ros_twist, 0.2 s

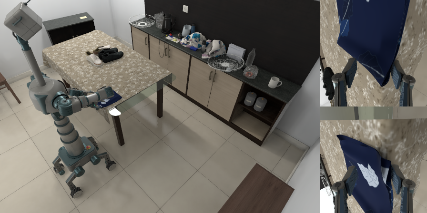R 398 1 783, 77 0 -64, -64 0 -77, 60. L 397 179 785, 76 -1 -65, -65 0 -76, 60. Base. Camera -222 -1439 2235, 49 50 -71, 71 -70 0

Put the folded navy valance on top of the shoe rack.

right_twist: {linear: {x: 0.019, y: -0.001, z: 0.046}, angular: {x: 0.00, y: 0.00, z: 0.00}}
right_gripper: {position: 0.060}
left_twist: {linear: {x: 0.021, y: -0.001, z: 0.044}, angular: {x: 0.00, y: 0.00, z: 0.00}}
left_gripper: {position: 0.060}
cmd_vel: {linear: {x: 0.000, y: 0.000}, angular: {z: 0.00}}
